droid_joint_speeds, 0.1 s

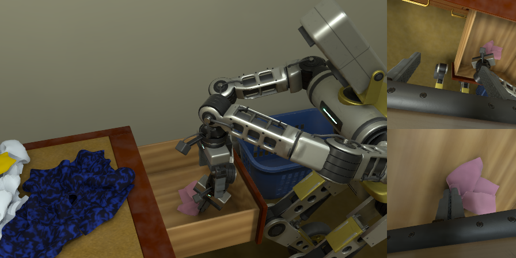R joints 75 19 -109 90 59 -80 -138, 452 -105 574, 22 -27 -94, 59 -73 34, 2. L joints 119 19 -105 66 117 -97 45, 518 115 940, 0 0 -100, 0 -100 0, 110. Torso joints 213. Camera 853 943 1802, -25 -74 -62, -95 31 3

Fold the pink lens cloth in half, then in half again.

[0.03, 0.08, 0.10, 0.04, 0.15, 0.03, -0.07, 0.80, 0.00, 0.00, 0.00, 0.00, 0.00, 0.00, 0.00, 0.00, 0.000]
